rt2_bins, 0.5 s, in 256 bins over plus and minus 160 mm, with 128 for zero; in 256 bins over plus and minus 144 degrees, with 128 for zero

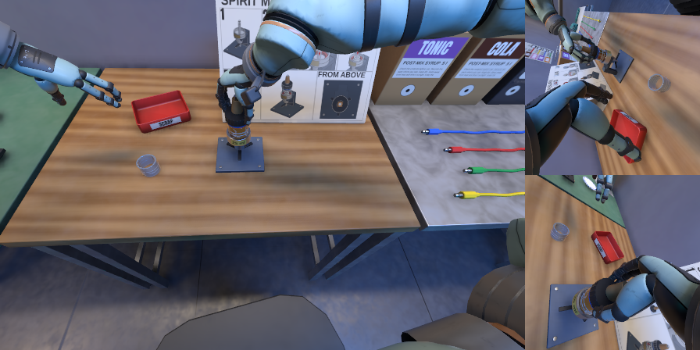R 513 -67 148, 1 0 -100, 81 58 1, 45, tips 13 10 105, 17 67 105, 3 67 106. L 585 209 164, 33 -2 -94, 16 99 4, 81, tips 13 10 103, 18 -89 104, 3 -90 105. Base. Camera 150 -19 453, 55 -17 -82, -24 -97 4

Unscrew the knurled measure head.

0 128 129 127 128 128 120 93 127 115 129 128 137 129 127 136 129 128 128 128 128 128 128 0 128 128 128 128 128 128 128 128 128 128 128 128
